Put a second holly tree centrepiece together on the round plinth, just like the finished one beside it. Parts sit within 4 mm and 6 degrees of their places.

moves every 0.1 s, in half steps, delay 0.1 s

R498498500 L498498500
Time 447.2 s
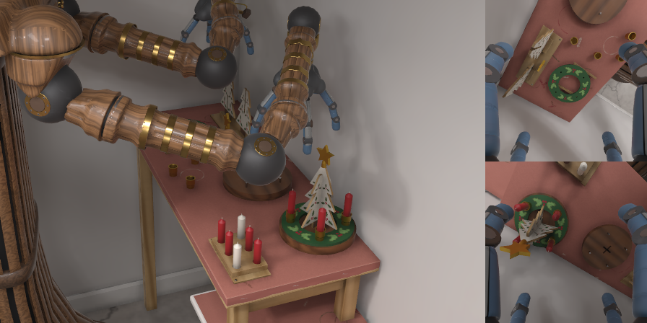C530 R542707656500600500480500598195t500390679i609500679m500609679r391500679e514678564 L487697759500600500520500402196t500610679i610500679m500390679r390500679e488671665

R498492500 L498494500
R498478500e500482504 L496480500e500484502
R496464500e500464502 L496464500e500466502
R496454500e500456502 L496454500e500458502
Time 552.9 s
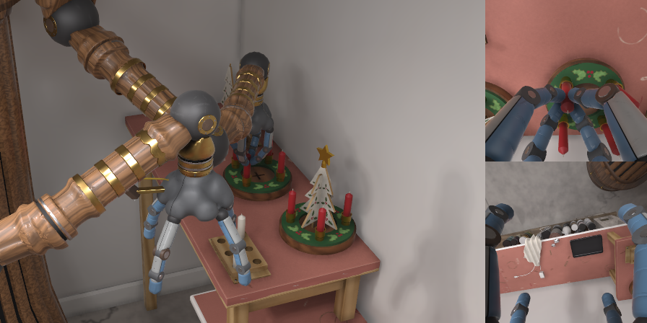C530 R485695506500600500557500582195t500390679i609500679m500609679r391500679e399665464 L513749686497600501408497539014t500518678i516500679m500485678r482500678e484682586

L498508500
L498508500
L498506500
hold
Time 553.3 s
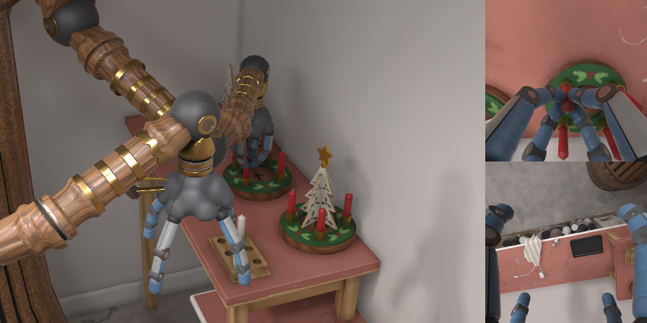C530 R485695506500600500557500582195t500390679i609500679m500609679r391500679e399665464 L513751686497600501408497539014t500518678i516500679m500485678r482500678e484683586

hold
L498498500
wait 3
Lt500493496i490501495m499510495r510500495
Lt500499499i498500499m500502499r502500499
Lt500501500i501500500m500499500r499500500
Lt500501500i502500500m500498500r499500500
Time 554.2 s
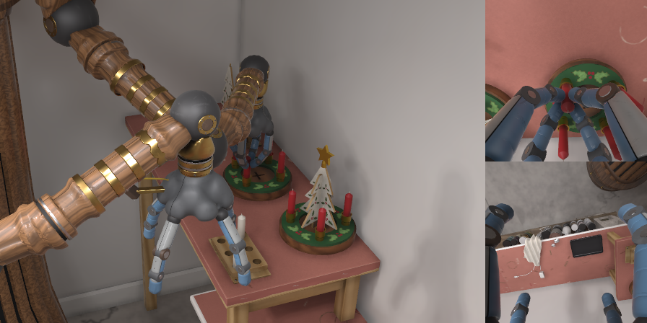C530 R485695506500600500557500582195t500390679i609500679m500609679r391500679e399665464 L513751686497600501408497539017t500520679i517500679m500483679r480500679e484683586

Lt500502500i502500500m500498500r498500500
Lt500502500i502500500m500498500r498500500
Lt500508500i510500500m500491500r492500500
Lt500511500i513500500m500487500r489500500
Lt500508500r491500500
Lt500504500
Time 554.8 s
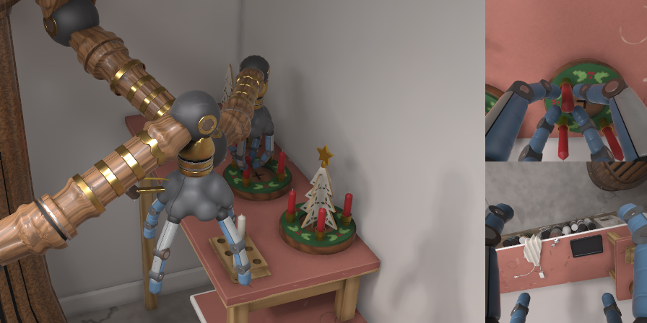C530 R485695506500600500557500582195t500390679i609500679m500609679r391500679e399665464 L513751686497600501408497539036t500529679i527500679m500474678r472500679e484683586

hold
hold
L498490500
L498472500
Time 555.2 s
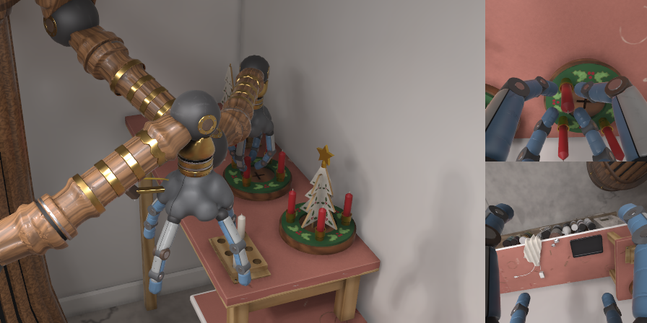C530 R485695506500600500557500582195t500390679i609500679m500609679r391500679e399665464 L513751686497600501408497539043t500531679i531500679m500469679r469500679e484683586

L496454502
L497442508
L497440525e528472519
L497452559e546476547
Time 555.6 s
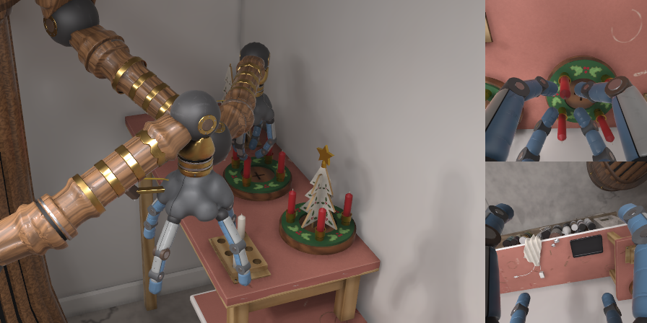C530 R485695506500600500557500582195t500390679i609500679m500609679r391500679e399665464 L513740688498600502408497539043t500531679i531500679m500469679r469500679e486680587

L498466587498500500500e555486574
L497474599e554492587
L497476599e548490587
L497478597e542490588
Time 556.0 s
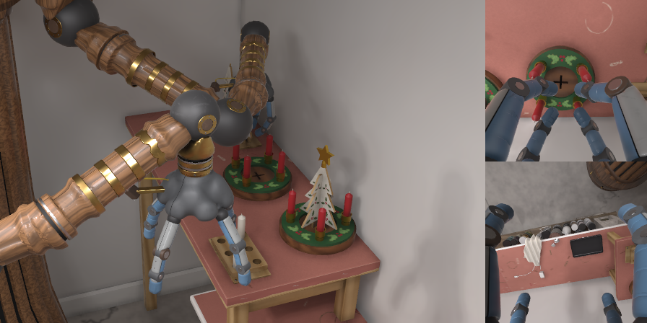C530 R485695506500600500557500582195t500390679i609500679m500609679r391500679e399665464 L513733706497600500408497539043t500531679i531500679m500469679r469500679e497676602

L497478595e538486588
L495476595500500498500
L495478597
L495480597
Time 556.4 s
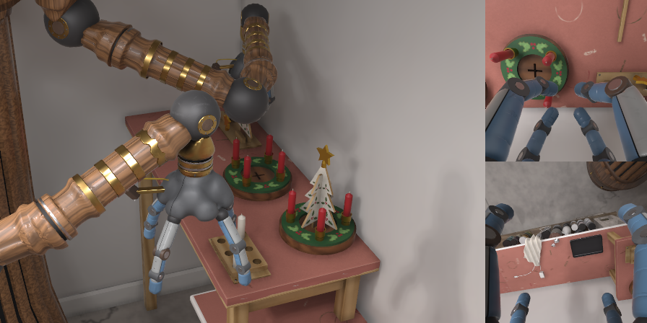C530 R485695506500600500557500582195t500390679i609500679m500609679r391500679e399665464 L513728728497600499408498539043t500531679i531500679m500469679r469500679e507673624

L495480597
L495480595500500498500e514478591
L494480593e510476589
L494482587e505480580
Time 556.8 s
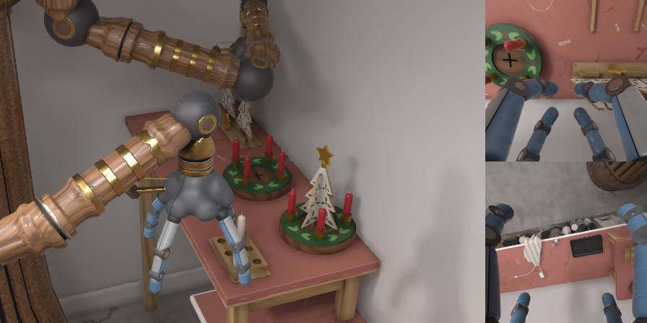C530 R485695506500600500557500582195t500390679i609500679m500609679r391500679e399665463 L512725750497600498408498539043t500531679i531500679m500469679r469500679e511669646

L495486577e502484568
L497490563
L497498545
L496510521
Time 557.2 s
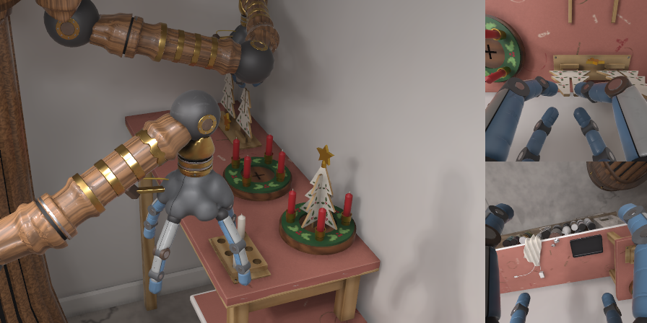C530 R485695506500600500557500582195t500390679i609500679m500609679r391500679e399666463 L512722766497600498408498539043t500531679i531500679m500469679r469500679e511665663

L496516504
L498510498
hold
hold
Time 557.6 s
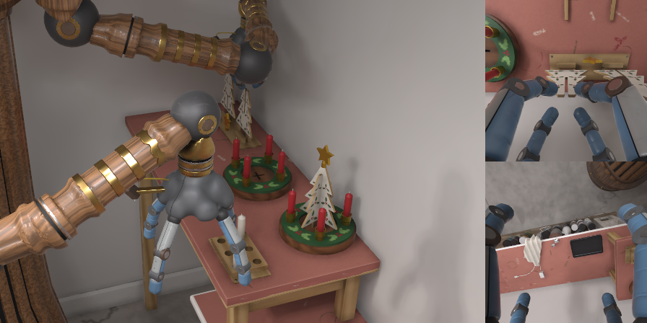C530 R485695506500600500557500582195t500390679i609500679m500609679r391500679e399665463 L512725768498600499408498539043t500531679i531500679m500469679r469500679e511666666

hold
L498514500500498500500
L498530500
L498536500
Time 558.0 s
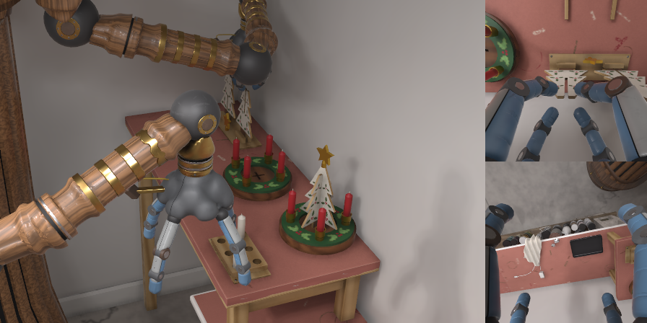C530 R485695506500600500557500582195t500390679i609500679m500609679r391500679e399665463 L512728768497600499408498539043t500531679i531500679m500469679r469500679e510667666

L500532500500500500500e496512498
L498528500e498508498
L498520500
L496510498
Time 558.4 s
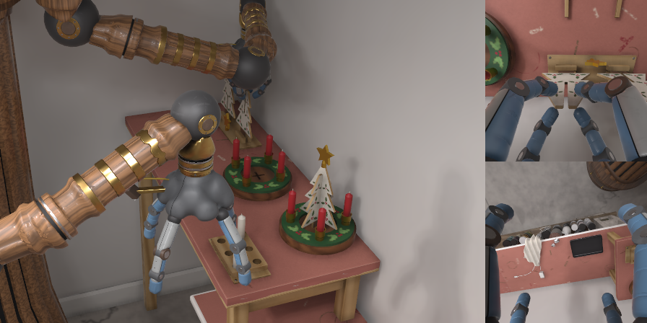C530 R485695506500600500557500582195t500390679i609500679m500609679r391500679e399665463 L512735768497600498408498539043t500531679i531500679m500469679r469500679e509670666

hold
hold
hold
L498498500t500496500i495500500m500505500r505500500
hold
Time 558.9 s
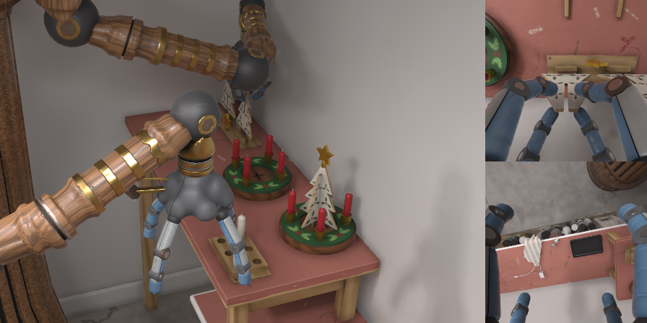C530 R485695506500600500557500582195t500390679i609500679m500609679r391500679e399665463 L512736768497600499408498539043t500531679i531500679m500469679r469500679e509671665

Lt500496500i494500500m500505500
Lt500496500i494500500m500505500r505500500
Lt500496500i494500500m500505500r505500500
Lt500496500i494500500m500505500r505500500
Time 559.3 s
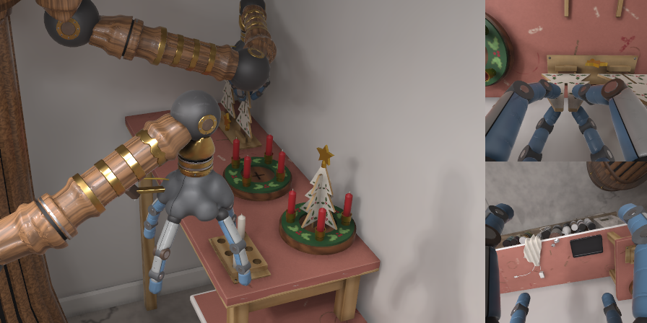C530 R485695506500600500557500582195t500390679i609500679m500609679r391500679e399665463 L512736768497600499408498539031t500526679i525500679m500475679r475500679e509671665

Lt500496501i494500500m500506500r505500500
Lt500496501i494500500m500506500r505500500
Lt500495500i494500500m500506500r505500500
Lt500494499i493500499m500506499r506500499
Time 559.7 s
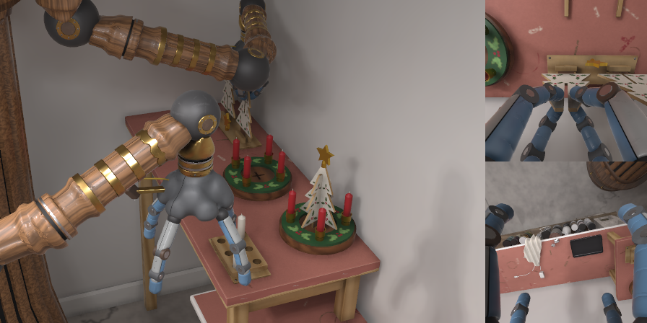C530 R485695506500600500557500582195t500390679i609500679m500609679r391500679e399665463 L512736768497600499408498539020t500521680i518500680m500481679r480500679e509671665

Lt500494499i493500499m500506499r506500499
Lt500495500i499499499m500501499r506500500
Lt500498498i494499496m500506497r505500497
Lt500492494i484498490m501516491r514501491
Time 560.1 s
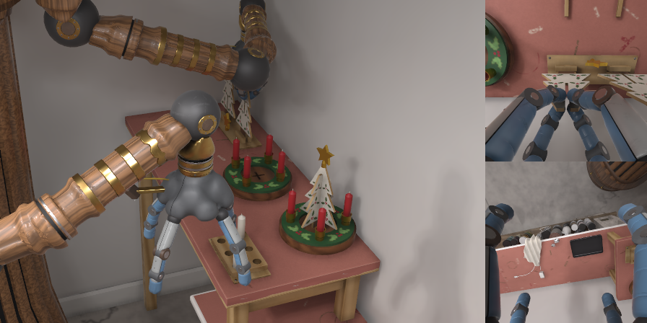C530 R485695506500600500557500582195t500390679i609500679m500609679r391500679e399665463 L512736768497600499408498539012t500515679i515501680m499484680r484499680e509671665

Lt500486490i475499484m501525484r522501484
Lt500484490i474498483m502525483r523502484
L496486498i476496484m503523484
L498466498m503522485r521503486
